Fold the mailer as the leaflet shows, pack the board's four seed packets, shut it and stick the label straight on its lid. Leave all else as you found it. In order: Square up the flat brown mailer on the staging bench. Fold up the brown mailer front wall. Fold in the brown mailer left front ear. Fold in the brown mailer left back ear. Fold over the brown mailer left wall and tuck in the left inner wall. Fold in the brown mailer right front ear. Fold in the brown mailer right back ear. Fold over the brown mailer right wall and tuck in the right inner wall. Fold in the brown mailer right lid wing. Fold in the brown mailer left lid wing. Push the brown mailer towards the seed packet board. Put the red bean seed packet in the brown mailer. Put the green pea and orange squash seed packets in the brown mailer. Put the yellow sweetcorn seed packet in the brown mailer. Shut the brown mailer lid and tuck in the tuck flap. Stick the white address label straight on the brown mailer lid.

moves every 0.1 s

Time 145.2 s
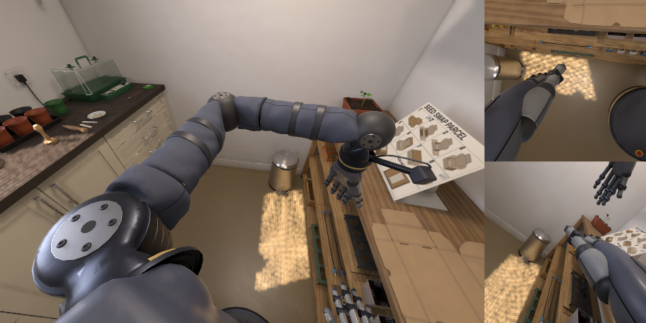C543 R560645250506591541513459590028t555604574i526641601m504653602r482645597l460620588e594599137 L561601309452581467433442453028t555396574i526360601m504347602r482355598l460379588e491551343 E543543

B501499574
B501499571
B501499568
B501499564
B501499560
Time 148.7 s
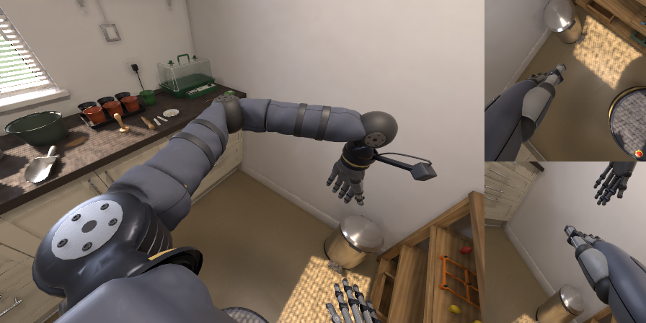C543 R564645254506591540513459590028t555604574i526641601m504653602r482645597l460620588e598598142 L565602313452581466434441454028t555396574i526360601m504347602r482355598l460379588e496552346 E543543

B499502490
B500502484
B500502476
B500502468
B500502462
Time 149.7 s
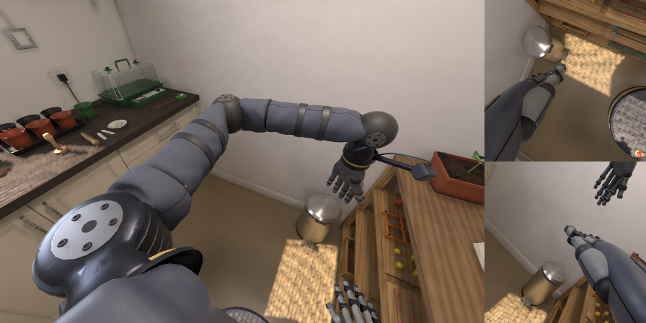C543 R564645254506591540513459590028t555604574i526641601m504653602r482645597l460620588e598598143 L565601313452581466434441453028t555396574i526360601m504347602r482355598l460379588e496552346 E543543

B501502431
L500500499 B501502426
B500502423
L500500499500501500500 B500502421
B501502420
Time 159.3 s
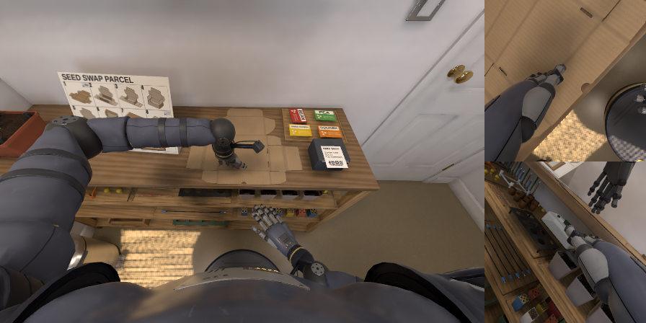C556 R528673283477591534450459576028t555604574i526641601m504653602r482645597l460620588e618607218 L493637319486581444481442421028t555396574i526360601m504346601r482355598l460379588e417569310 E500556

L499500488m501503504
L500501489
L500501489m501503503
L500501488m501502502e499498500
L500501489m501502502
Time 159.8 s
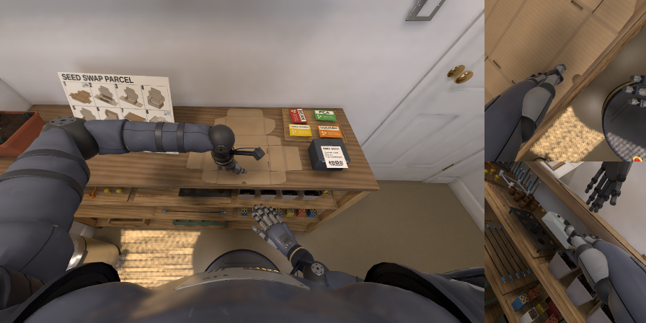C556 R528673283478591534450459576028t555604574i526641601m504653602r482645597l460620588e618607218 L493637313486581444481442421028t555396574i526360601m505346602r482355598l460379588e415569310 E500556

L500501493m501503503
hold
hold
Lm500503504
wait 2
L501500509505500498500m500503503
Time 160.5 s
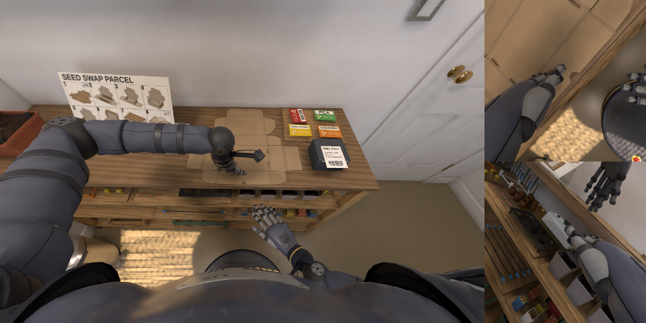C556 R528673283478591534450459576028t555604574i526641601m504653602r482645597l460620588e618607218 L493637312486581444481442421028t555396574i526360601m505346602r482355598l460379588e415569310 E500556

L503501518511499496500
L503505522514498496500
L503510523514499497500m500498497
L503513524514499497500m500497497
L503515524515499497500
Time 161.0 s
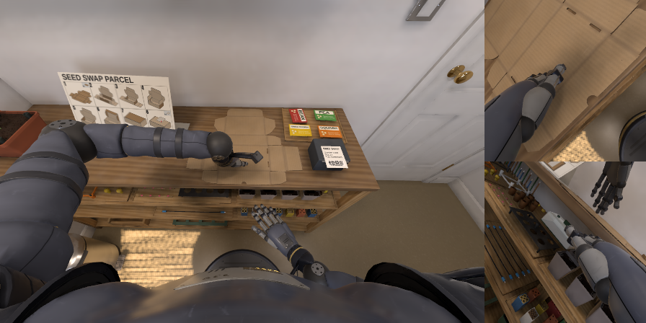C556 R528673283477591534450459576028t555604574i526641601m504653602r482645597l460620588e618607218 L495642324493593465480464409027t555396574i526360601m505348603r482355598l460379588e414571308 E500556

L502517524515499497500
L503516522514499497500
L502509513509500498500
L501503504504500499500e500499500
hold
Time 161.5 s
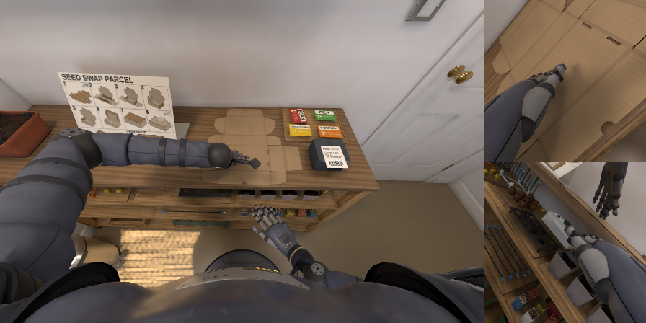C556 R528674283478591534450459576028t555604574i526641601m504653602r482645597l460620588e618607218 L496648334497599483480483404028t555396574i526360601m505346602r482355598l460379588e414575307 E500556

hold
hold
L499501500
hold
L500502500
hold
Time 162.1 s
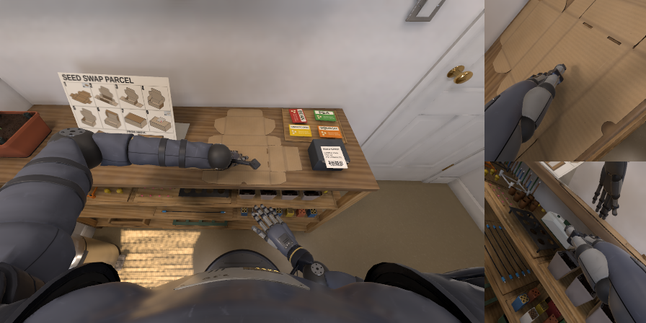C556 R528674283478591534450459576028t555604574i526641601m504653602r482645597l460620588e618607218 L496649334497599484480483403028t555396574i526360601m505346602r482355598l460379588e415575307 E500556

L500502500
hold
L500502500m500500499
L500502500
L500502500m499500500
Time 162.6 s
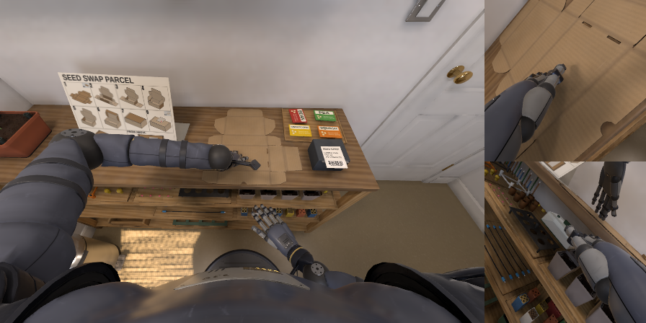C556 R528674283478591534450459576028t555604574i526641601m504653602r482645597l460620588e618607218 L496650334497599484480484403028t555396574i526360601m505346601r482355598l460379588e415576307 E500556

L500503500m499501501
hold
L499503500m500502502
hold
L499503500i500497496
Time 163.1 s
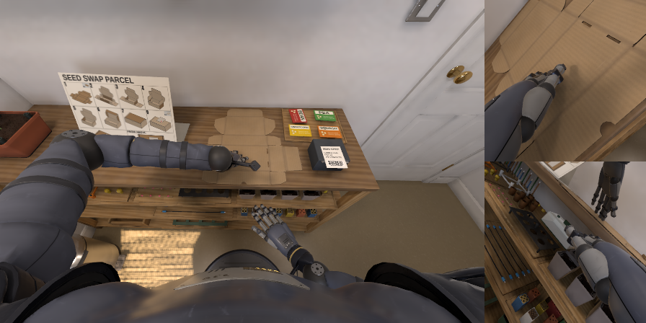C556 R528674283478591534450459576028t555604574i526641601m504653602r482645597l460620588e618607218 L496650334497599485480484403028t555396574i526360601m504345600r482355598l460379588e415576307 E500556

L500504500m500502503
L500504500i500497496
L500500500499500500500i501497495
Li501496495m500504505
Li501497495
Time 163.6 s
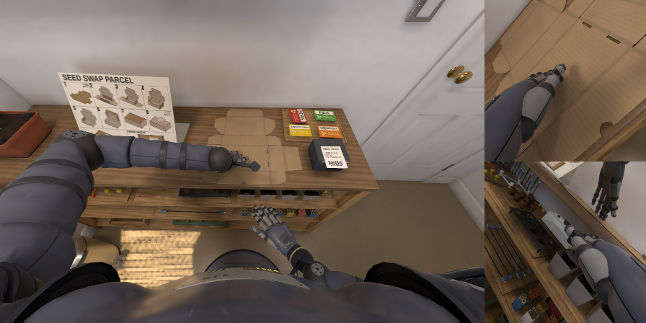C556 R528674283478591534450459576028t555604574i526641601m504653602r482645597l460620588e618607218 L496650334497599486480485403029t555396574i527359600m504345601r482355598l460379588e415576307 E500556

Li500500499
Lm500504504
L499501500
L499502500498500501500i500496495m500504504
L499504499
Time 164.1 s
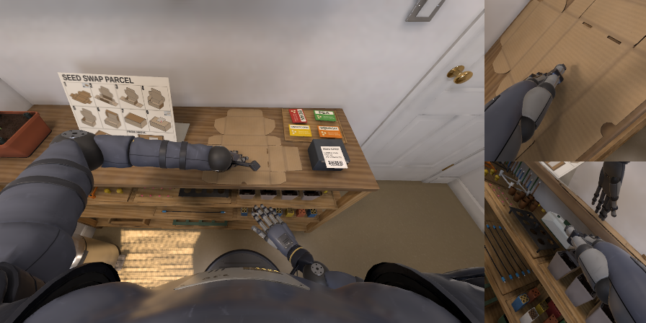C556 R528674283477591534450459576028t555604574i526641601m504653602r482645597l460620588e618607218 L496650334497599485480485403027t555396574i526361602m504346601r482355598l460379588e415576307 E500556

L500505498m500504505
L499504496498500500500
L499503493
L499503492m500506507
L499503491
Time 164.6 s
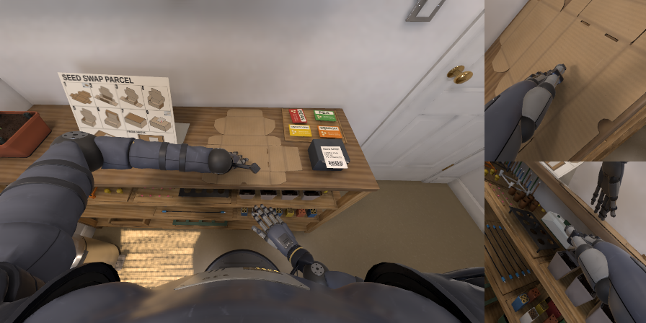C556 R528674283478591534450459576028t555604574i526641601m504653602r482645597l460620588e618607218 L496650332497599485480485403029t555396574i526359600m504344599r482355598l460379587e414577306 E500556

L499503490i501497496
L500503490
L500503491i501497495m501507508
L499502492i500500499
Li500497496m501508509
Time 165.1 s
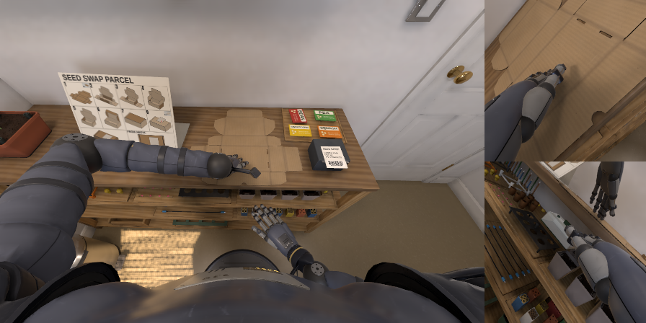C556 R528674283478591534450459576028t555604574i526641601m504653602r482645597l460620588e618607218 L496650329497599486480485403029t555396574i527359600m504344599r482355598l460379587e414578306 E500556

hold
L500503498i500497497m501508509
Li500497496m501508509
Li501497496m501509509
L500505498i500499498
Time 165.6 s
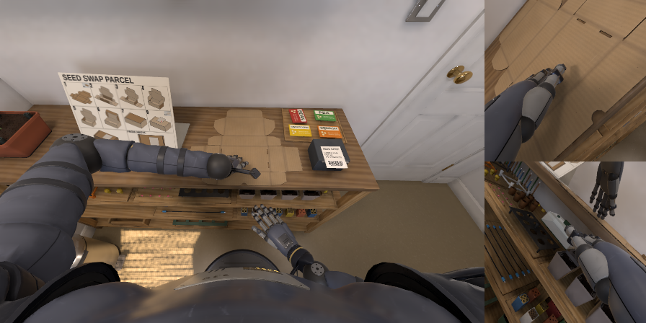C556 R528674283478591534450459576028t555604574i526641601m504653602r482645597l460620588e618607218 L496650328497599486480486403030t555396574i527356597m504345600r482355598l460379587e414578306 E500556

L499506497i500501500m501509509
L499507497i500501501m501510510l500497496
L499507497
L499507495m500510511
L499506492l499499498
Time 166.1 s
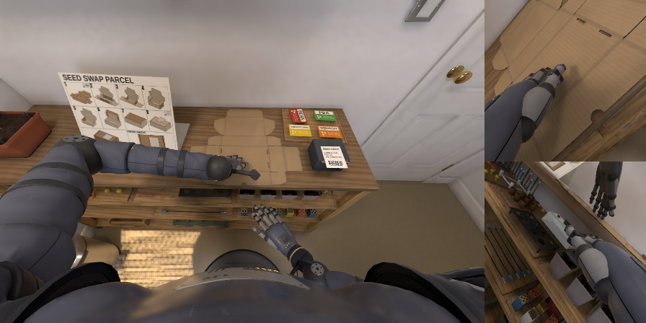C556 R528674283478591534450459576028t555604574i526641601m504653602r482645597l460620588e618607218 L496651328498599487480487403031t555396574i527357597m504344599r482355598l461378586e413579306 E500556

L499505491
L499505491m501513514
L499505491m501514515l500497497
L499505491
L500505491m501515515
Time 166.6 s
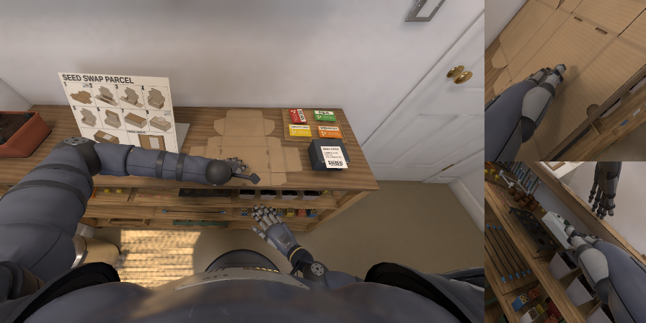C556 R528674283477591534450459576028t555604574i526641601m504653602r482645597l460620588e618607218 L496651325498599487480487403031t555396574i527357597m504344599r482355598l460377585e413580305 E500556

L500505490e502499501
L499506490m501515515l500501500
L499506490m502516516l500501501
L499506490
L499506491
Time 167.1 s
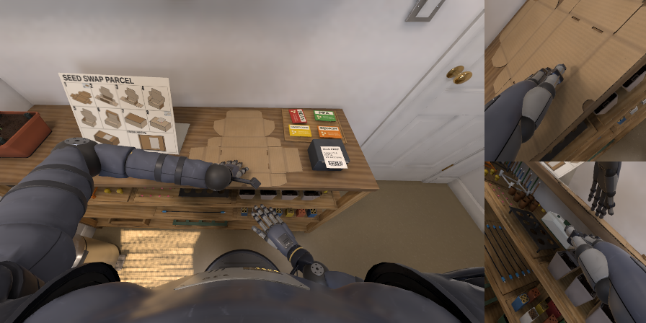C556 R528674283478591534450459576028t555604574i526641601m504653602r482645597l460620588e618607218 L496651322498599488480488403030t555396574i527357597m504345600r482355598l460377585e413580305 E500556

Lm502516515
hold
Lm501516516
Lm501517516
R502495501499501499500 L499503496494500501500
R507481502496502498500 L498496500493499501500m501518516
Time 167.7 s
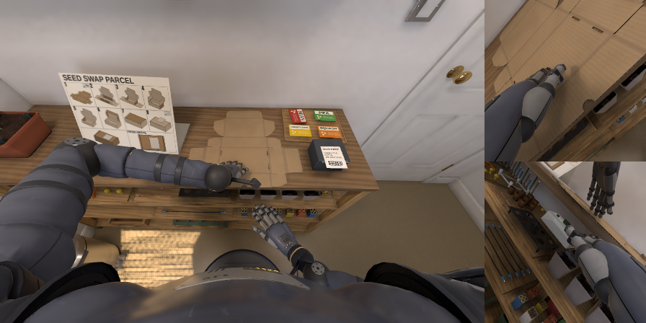C556 R529672283479592533450460577028t555604574i526641601m504653602r482645597l460620588e618607218 L496650321498599487480487403029t555396574i527357597m505347603r482355598l460377585e413580305 E500556

R512469502493503496500 L497488503493498501500m501517515
R514464502492504495500 L496484506493497501500
R514465504492504495500 L494484508494497501500m499507506
R514469511491505495500 L488488511495498501500m499498499
R514474519490506495500 L483492513495498500500m499488489e487487498
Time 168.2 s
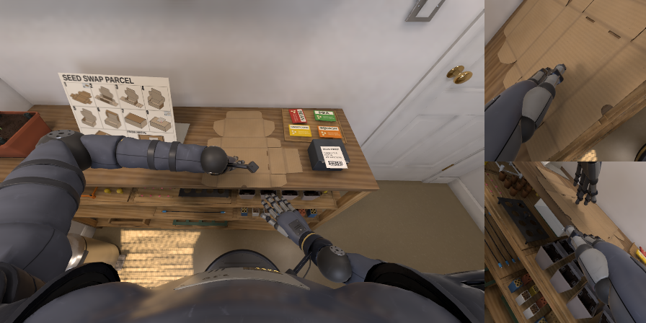C556 R537654287489597520454478586028t555604574i526641601m504653602r482645597l460620588e628597228 L492643325497597478485478404023t555396574i527357597m505360614r482355598l460377585e410575306 E500556

R515478526489506494500 L481495513495497500500m499487488
R516479529488507494500e503494534 L482495513495497500500
R516479530488507495500 L482495513495497500500m500495495
R515482530489507495500 L482495513496497501500
R512486531489508496500 L482496513496498501500
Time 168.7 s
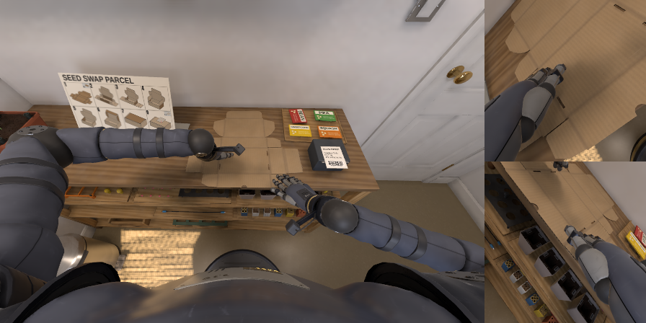C556 R546644302500600499465501594028t555604574i526641601m504653602r482645597l460620588e629595245 L482640332498595469490469405029t555396574i527357597m505347602r482355598l460377585e404569303 E500556

R510488535489509497500 L481496513496498500500
R508491538488509497500 L481496513496497500500
R507494539488509497500 L482496513496497500500
R506495539489509498500 L483496513495497501500
R506494539490509498500 L482495513495497501500
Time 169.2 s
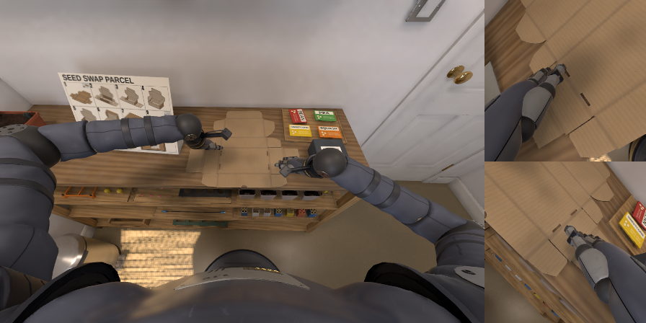C556 R550640322503597477482523596028t555604574i526641601m504653602r482645597l460620588e621598263 L472638339499592461495461408029t555396574i527357597m505347602r482355598l460377585e400566301 E500556

R506494539490509498500 L482495513496498500500
R506495539489510498500 L482496512496498500500
R506495539489510498500 L482499512496498500500e497494499
R507497537491508498500 L484503512497498501500
R508506533494505498500 L486509511
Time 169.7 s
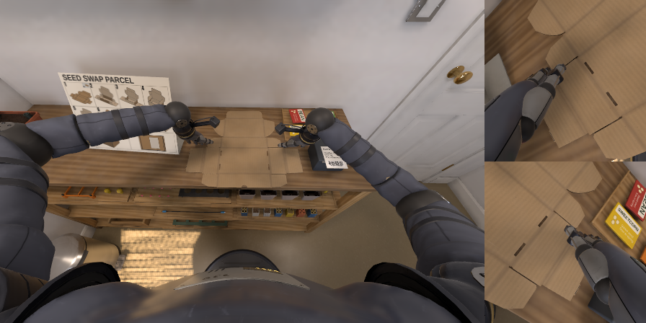C556 R554637342500591458499542591028t555604574i526641601m504653602r482645597l460620588e610598281 L463638346500589455499455411029t555396574i527357597m505347602r482355598l460377585e398564300 E500556

R507513526497503499500 L488511508
R504509514 L493507504
hold
R500500499
R500501499500500500500
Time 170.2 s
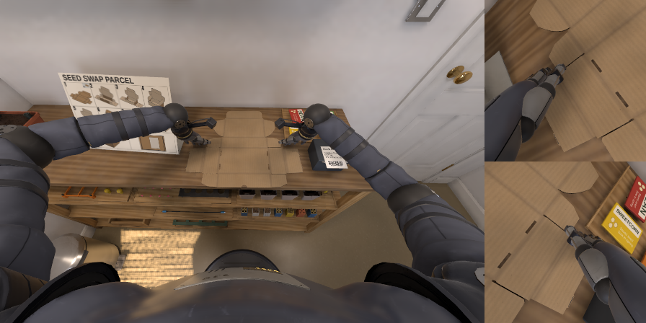C556 R555640347500590456500544590028t555604574i526641601m504653602r482645597l460620588e606598284 L460640347500589455499455411029t555396574i527357597m505347602r482355598l460377585e397565300 E500556

hold
hold
R500501500 L500502500
R500503499 L500503500
R500505499 L500504500
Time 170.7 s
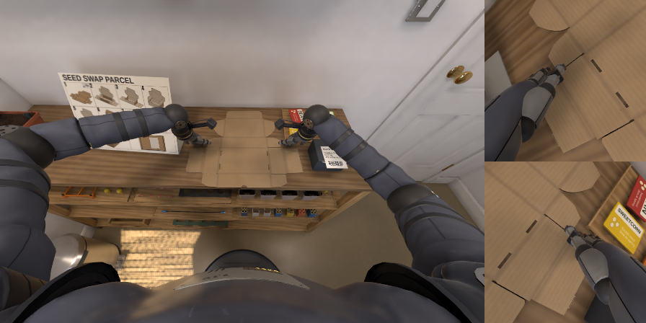C556 R555641347500590456500544590028t555604574i526641601m504653602r482645597l460620588e606598284 L460641347500589455499455411029t555396574i527357597m505347602r482355598l460377585e397566300 E500556

R500505500 L500504500
L500503500
hold
hold
Rm501500500
L500501499
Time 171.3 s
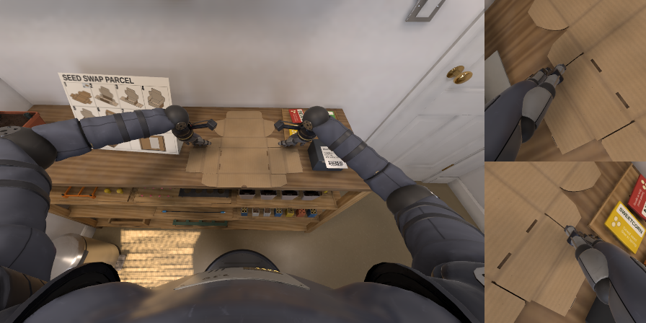C556 R555642347500590456500544590028t555604574i526641601m504653602r482645597l460620588e606599284 L460642348500589455499455411029t555396574i527357597m505347602r482355598l460377585e398566300 E500556

R500500496 L500501496
R500500492 L500500493m499500500
R500500491e506499496 L500500491
R499500491 L500500491
R499500491 L500500492
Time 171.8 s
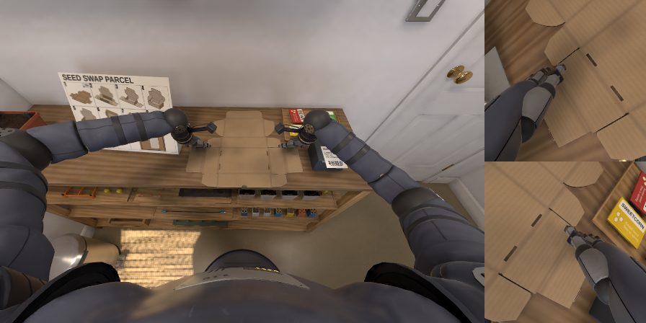C556 R555642343500590456500544590028t555604574i526641601m505654601r482645597l460620588e608599282 L460642344500589455499455411030t555396574i527357597m504346601r482355598l460377585e396566298 E500556

R499501490 L499500492
R500501490m500499501 L499500491
R500500491 L500501491m501501501
R500500491m500498502 L500501492
R500500491 L500500492m501501502
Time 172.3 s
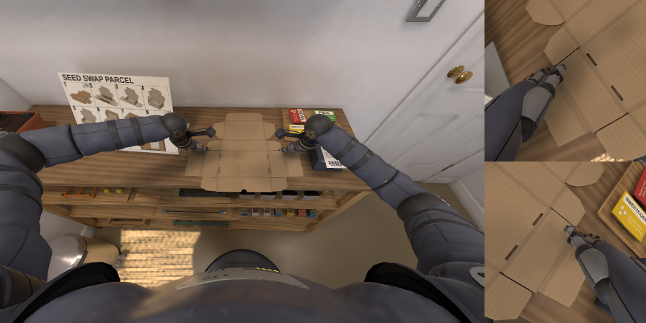C556 R555642338500590456500544590028t555604574i526641601m505654601r482645597l460620588e610599279 L460642339500589455499455411030t555396574i527357597m504346601r482355598l460377585e394566296 E500556

R500500491m499498502 L500500492
R500500491 L500500492
R500500491 L500500491m500501501
R500500491 L500500491m500502502
R500500491 L500500492
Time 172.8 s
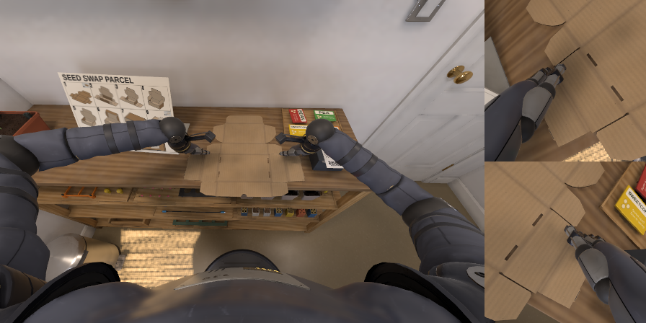C556 R555642333500590456500544590028t555604574i526641601m504653602r482645597l460620588e612600276 L460642335500589455499455411030t555396574i527357597m505346602r482355598l460377585e392566295 E500556

R500500491 L499500492m500501501
R500500491m500499502 L500500492m500501501
R499500491 L500500492e497497498
R499501491 L500501491m499502502
R500501490m501499501 L500500491
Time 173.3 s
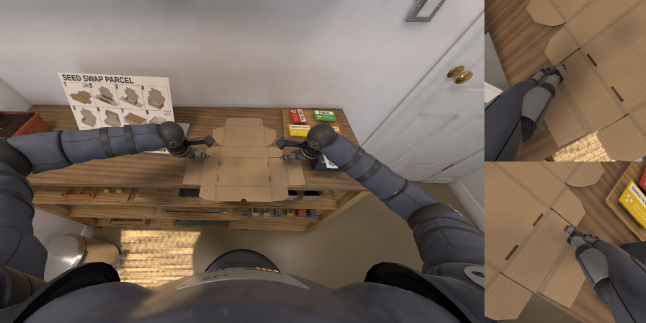C556 R555642328500590456500544590028t555604574i526641601m504654602r482645597l460620588e614600274 L460642330500589455499455411029t555396574i527357597m504347602r482355598l460377585e390566293 E500556

R500500490m501500500 L499500492
R500500491 L500500492
R500501491m500499500 L500500492m500501501
R500500491m500498502 L500501492
R500500491m500498502 L500501491
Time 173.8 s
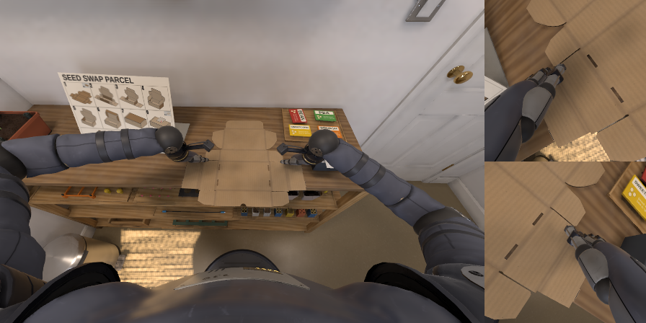C556 R555642323500590456500544590028t555604574i526641600m505654602r482645597l460621588e616600271 L460642326500589455499455411029t555396574i527357597m504347602r482355598l460377585e389566291 E500556

R500500491 L500500492m501501501
L500500495
hold
hold
R496489499500501500500 L503495500
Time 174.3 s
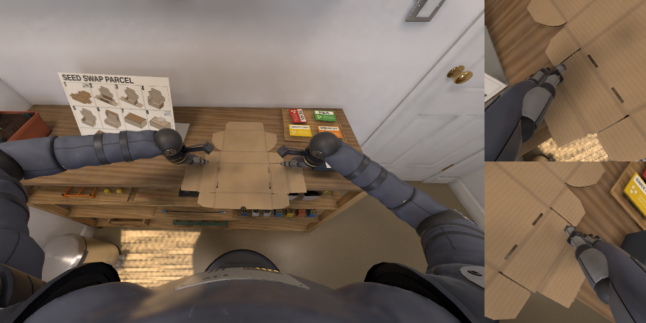C556 R554642321500590456501544590028t555604574i526641600m505653602r482645597l460621588e617600270 L460642324500589455499455411029t555396574i527357597m504347602r482355598l460377585e388566291 E500556

R493480497501501500500 L506489500500501500500
R492487486505497501500 L508487500m500499500
R493501474508494502500m500501499 L509488500500502500500m500499499
R494507468509493502500 L512492497499502500500
R494508468510492502500 L514496495498502500500
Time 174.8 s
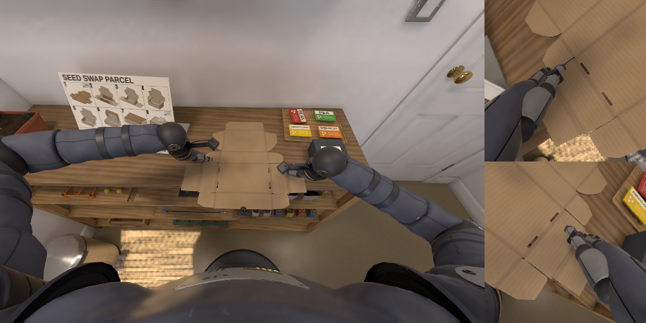C556 R550639311501595468492532594028t555604574i526641600m505653602r482645597l460621588e620599264 L465636323498589454497454411028t555396574i527357597m505349605r482355598l460377585e390565293 E500556

R494508468510492501500 L514499495498502500500
R494508468509493501500e514494475 L514500495499502500500m500501500e509499509
R494507467509493502500 L514500494499503500500m500497496
R494508470509493502500 L514499494498503500500
R496506482506495501500 L514499495498502500500
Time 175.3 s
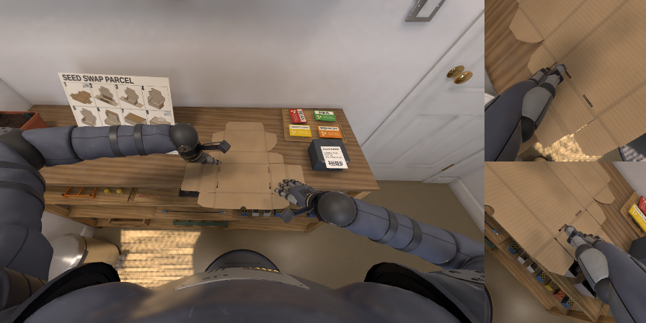C556 R547644295502599485479515597028t555604574i526641600m505653602r482645597l460621588e627597250 L472636320496587452493452413028t555396574i527357597m505350607r482355598l460377585e395565298 E500556

R499502494 L512499496499502500500
L507500498
hold
hold
Lm500501500
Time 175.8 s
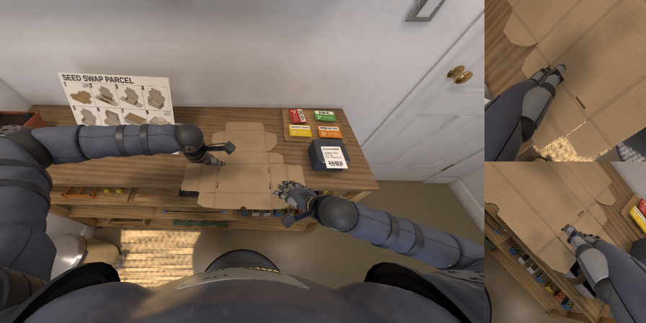C556 R547644294502599486478514597028t555604574i526641600m505653602r482645597l460621588e628596248 L475636319495587451491451413028t555396574i527357597m505350606r482355598l460377585e398566300 E500556

R500501500 L501500499m500497496
R500506498505497502500 L504500498499501500500
R500511493510493504500 L508500497499502500500
R500512489512491504500 L510499495
R500511489513491504500 L511499495499502500500
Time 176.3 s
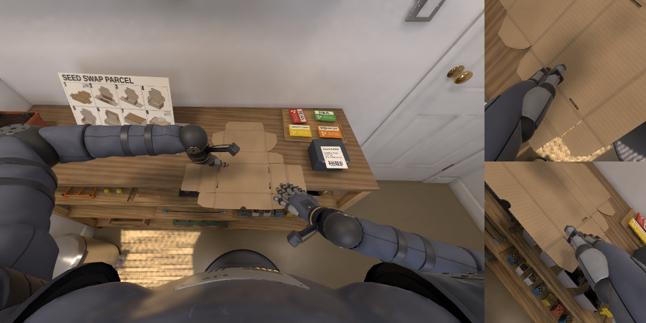C556 R547648292498600501468499595028t555604574i526641600m505653602r482645597l460621588e631592241 L479636318494587451489450414028t555396574i527357597m505350607r482355598l460377585e400566301 E500556

R500512490513491504500 L510499495
R500513490512491504500 L509500496499502500500
R497512488511492505500 L510500496
R494513486511493505500 L510500496499502501500
R491513483510493505500 L510499495
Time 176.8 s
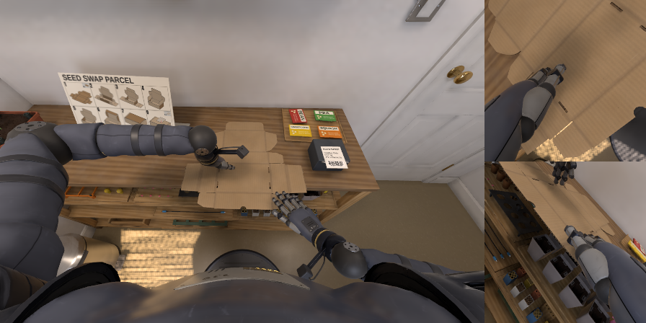C556 R545655286488597521455475586028t555604574i526641600m505653602r482645597l460621588e634587231 L484636315492586449487448415028t555396574i527357597m505350606r482355598l460377585e405568304 E500556

R488513480509494505500 L510499495499502500500
R486513480509494505500 L510500495
R485513480508494505500e492509482 L510500495499502500500
R486513480508494505500 L510500496
R486514481507495505500 L510500496499501500500
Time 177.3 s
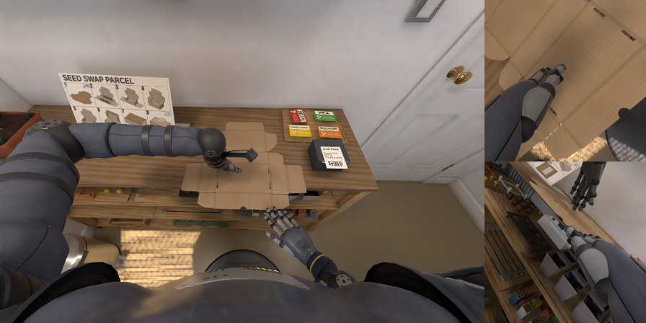C556 R536662275476591534449458575028t555604574i526641600m505653602r482645597l460621588e630592220 L489636313490585448484447417028t555396574i527357597m505350606r482355598l460377585e410569307 E500556

R485518486503498502500 L509501496499501500500
R485520494499501499500 L508503497500501500500e508499505
R486517506497502498500 L507506498
R487513515 L507507499
R489508520 L507508499
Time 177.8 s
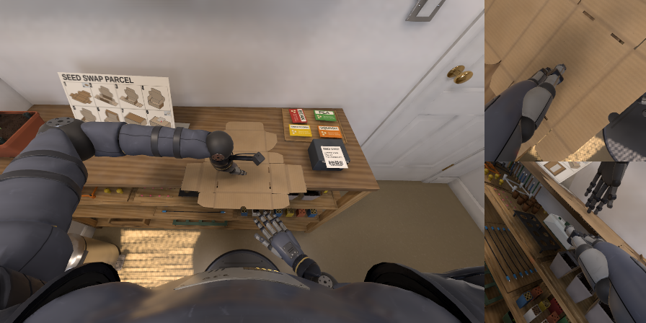C556 R529671277477591533449459576028t555604574i526641600m505653602r482645597l460621588e622602217 L494638311490585448483447417028t555396574i527357597m505350606r482355598l460377585e414569309 E500556

R493504521 L506507498
R496501514 L504504498
Lm502496495
Lm503496495
Lm504496494
L500502500m504496494
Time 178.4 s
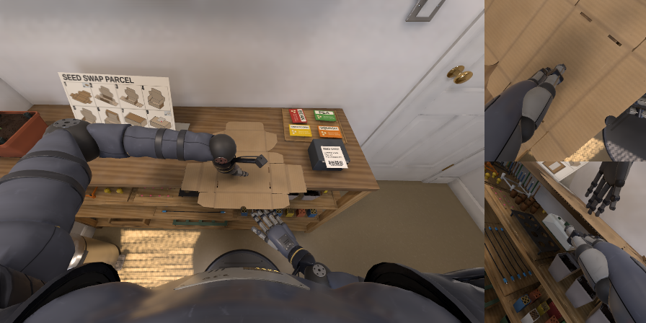C556 R527671282477591533449459576028t555604574i526641600m505653602r482645597l460621588e620605220 L495639311490585449484448416028t555396574i527357597m502349605r482355598l460377585e416570310 E500556

Lm504497494
L500502500m504497494
L500503500m503501499
Lm503498496
Lm502496494
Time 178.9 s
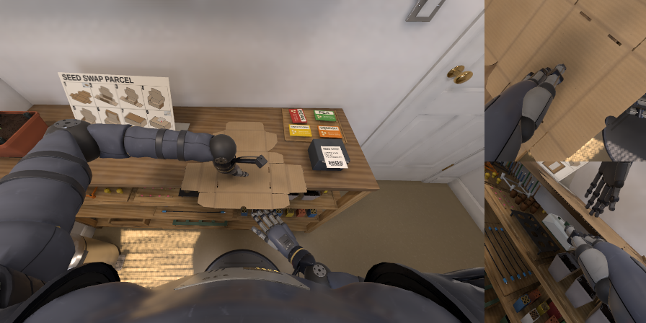C556 R527671282477591533449459576028t555604574i526641600m505653602r482645597l460621588e620605220 L495640311490585449484448416029t555396574i527357597m505346600r482355598l460377585e416571309 E500556

hold
Lm500501502
hold
R500498500 Lm499503506
R500495499 Lm499503505
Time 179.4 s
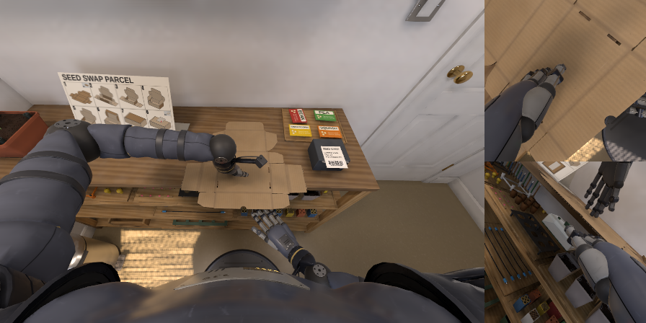C556 R527671282477591533449459576028t555604574i526641600m505653602r482645597l460621588e620605220 L495640311490585448483447417031t555396574i527357597m506344597r482355598l460377585e416571309 E500556

R500492498 Lm499504505
R500491498 Lm499504505
R500491499 Lm498502503
R499491500 Lm498505506
R499491501 L499502499m498503504
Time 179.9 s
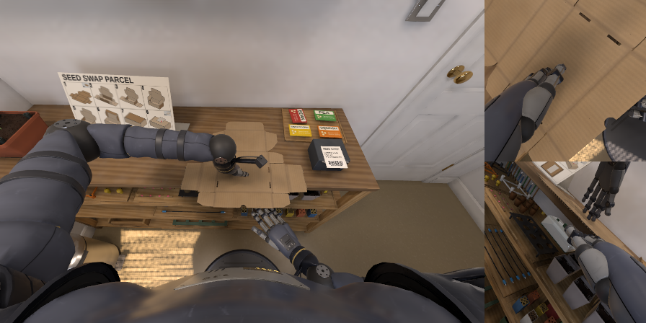C556 R527667281477591533449460576028t555604574i526641600m505653602r482644599l460621588e622603221 L495639311490586449483448416031t555396574i527357597m505344599r482355598l460377585e416571309 E500556

R500491501 Lm499504505
R500491502r500502498 Lm499504505
R500491502 Lm499505506
R500491503r500503497 Lm498506507
R500491503500500499500r500503497
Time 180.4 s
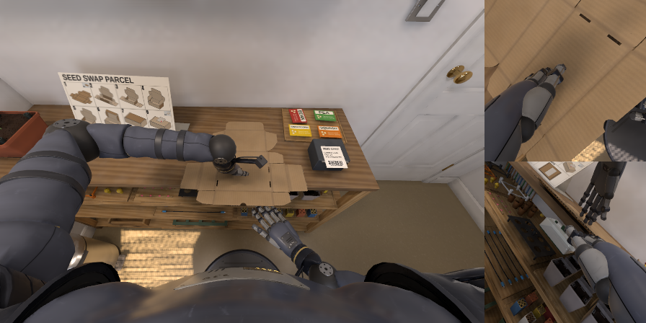C556 R528662282477591533449460576028t555604574i526641600m505653602r483644599l460621588e623602222 L495639311490586450483449415030t555396574i527357597m505345599r482355598l460377585e416570310 E500556

R500491503499501499500 Lm498507508
R500491504499500499500r500503497 Lm499507508
R500491505m499501499r500503496
R500491505499500499500r500502497 Lm499508509
R500492506m499502498r499503496
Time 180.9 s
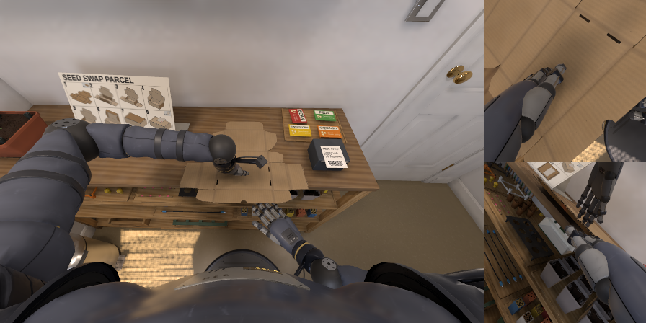C556 R528658283479593531449462577027t555604574i526641600m505652604r483644599l460621588e625601225 L495639312490587451483450415030t555396574i527357597m504345599r482355598l460377585e415570310 E500556

R499491507m499502497r499502497 Lm499509510
R499491507499500499500m499502497r499503495 L498505498495500501500
R500492507498500499500r499504494 Lm499510511
R500494506499500499500m499504495 L498506497m499511511
R500496504r499504493
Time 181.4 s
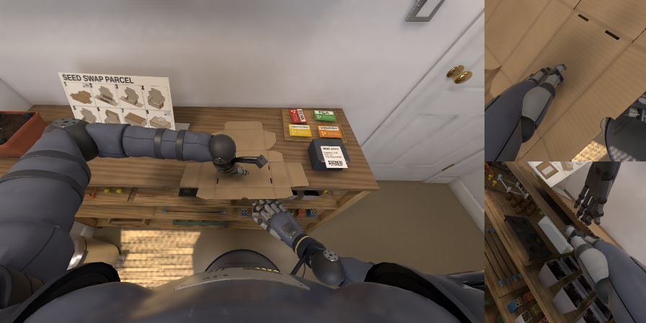C556 R528654286480594529448465578027t555604574i526641600m504651604r483643600l460621588e625600228 L496638312490587452482451414030t555396574i527357597m504344599r482355598l460377585e415570310 E500556

Rr499504493 Lm499512512
Rm500504495r499504493
Rr499504492
Rr499505491
Rr499506490 Lm500512513
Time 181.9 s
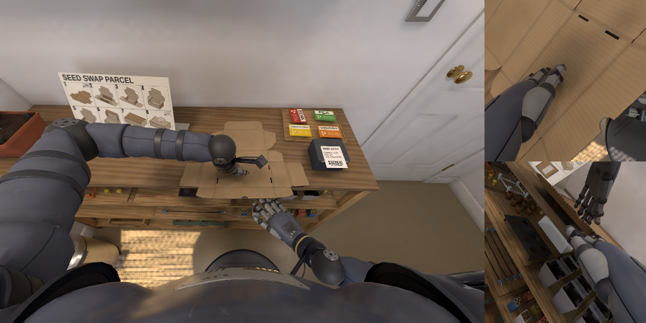C556 R528654286480594529448465578028t555604574i526641600m504654600r482643598l460621588e625600228 L496638312490588453482452414030t555396574i527357597m504345599r482355598l460377585e415570310 E500556

Rm500501500r499507489
Rm500499502r499508488
Rm500498503r499505493 Lm500514514
Rr499504495 Lm500515515
Rr500503497
L497504496m500515515
